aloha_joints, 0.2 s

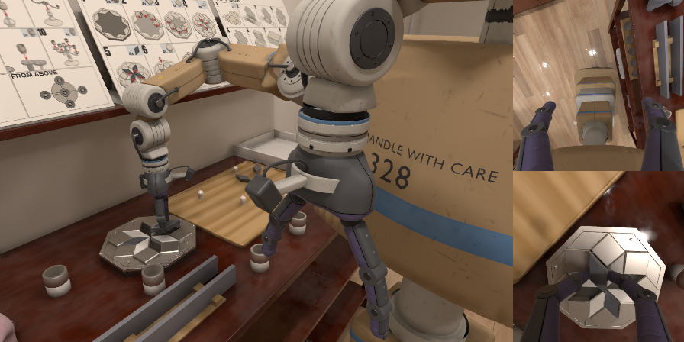R joints 30 95 -49 105 -71 1 42, 219 -559 817, -3 2 -100, 51 86 0, 24, tips 0 -21 146, 0 20 147. L joints 124 -14 -89 87 -84 32 -76, 283 -32 1032, 0 0 -100, 0 -100 0, 126, tips 0 75 146, 0 -74 147. Torso joints 470. Base. Camera 513 140 1276, -59 -70 -40, -77 64 1
[2.172, -0.251, -1.550, 1.525, -1.459, 0.556, -1.327, 1.00, 0.000, 0.075, 0.146, 0.000, -0.074, 0.147, 0.519, 1.662, -0.848, 1.834, -1.234, 0.011, 0.736, 0.19, 0.000, -0.021, 0.146, 0.000, 0.020, 0.147, 0.470, 0.000, 0.000, 0.000]

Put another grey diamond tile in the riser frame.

[2.172, -0.252, -1.551, 1.524, -1.459, 0.557, -1.328, 1.00, 0.000, 0.075, 0.146, 0.000, -0.074, 0.147, 0.508, 1.660, -0.864, 1.836, -1.206, -0.004, 0.734, 0.08, 0.000, -0.013, 0.144, 0.000, 0.009, 0.143, 0.470, 0.000, 0.000, 0.000]
